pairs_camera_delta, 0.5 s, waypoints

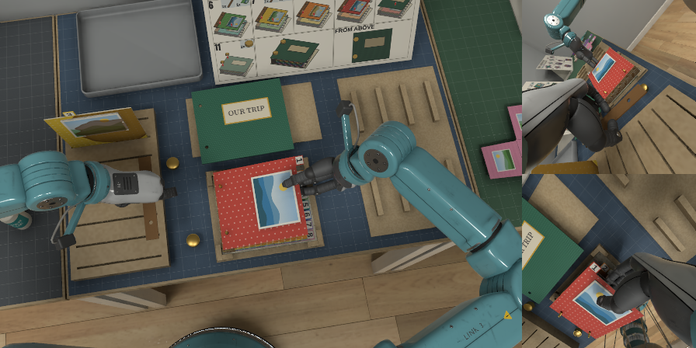R 59 19 949, -89 26 37, 43 20 88, 15, tips 15 32 124, 21 62 125, 5 61 125. L -199 41 917, -2 16 99, -99 15 -5, 9, tips 18 -30 107, 18 -62 108, 7 -45 64. Base. Camera 979, 0 -30 -95

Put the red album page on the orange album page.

R: position x=+11 y=+1 z=+9 rotation rx=+2.0 ry=+14.8 rz=-4.9 grip=-1 thumb thumb_x=+0 thumb_y=-1 thumb_z=+0 middle middle_x=+0 middle_y=-1 middle_z=+0 | L: position x=+0 y=+0 z=+0 grip=-9 thumb thumb_x=+0 thumb_y=-3 thumb_z=-2 index index_x=+0 index_y=+5 index_z=-2 middle middle_x=+0 middle_y=+0 middle_z=+0
